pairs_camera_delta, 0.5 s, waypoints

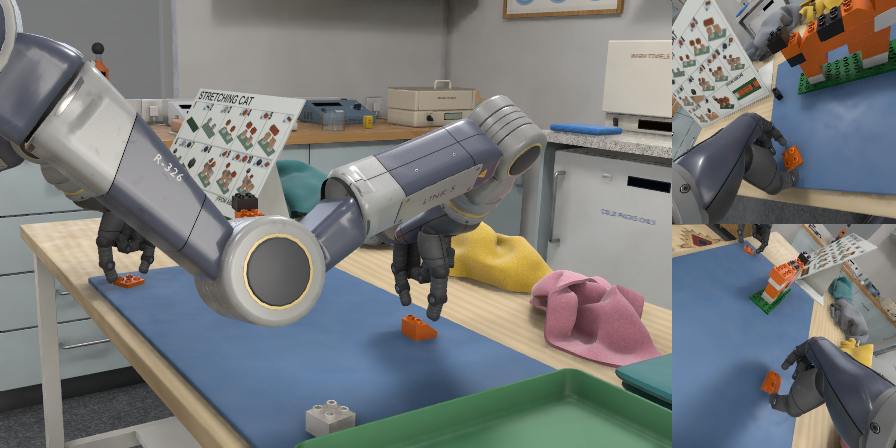R 100 93 914, -2 98 21, -48 -19 86, 25, tips 15 19 125, 15 75 126, 7 43 75, -10 40 66, -21 39 59. L -300 65 1097, -2 98 21, -56 17 -81, 26, tips 15 -18 124, 15 -75 125, 6 -44 74, -10 -40 66, -22 -39 60. Base. Camera 338, 2 -98 -22

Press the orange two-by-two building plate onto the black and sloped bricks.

R: position x=+0 y=+0 z=+0 thumb thumb_x=+0 thumb_y=+0 thumb_z=+0 index index_x=-1 index_y=+0 index_z=+0 middle middle_x=+0 middle_y=+0 middle_z=+0 little little_x=+0 little_y=+0 little_z=+0 | L: position x=-1 y=+7 z=+4 rotation rx=+0.4 ry=+0.1 rz=-0.1 grip=+1 thumb thumb_x=+0 thumb_y=+0 thumb_z=+0 index index_x=+0 index_y=+1 index_z=+0 middle middle_x=+0 middle_y=+0 middle_z=+0 ring ring_x=+0 ring_y=+0 ring_z=-1 little little_x=+0 little_y=+0 little_z=+0 | base forward=+0 left=+0 turn_left=+0.0
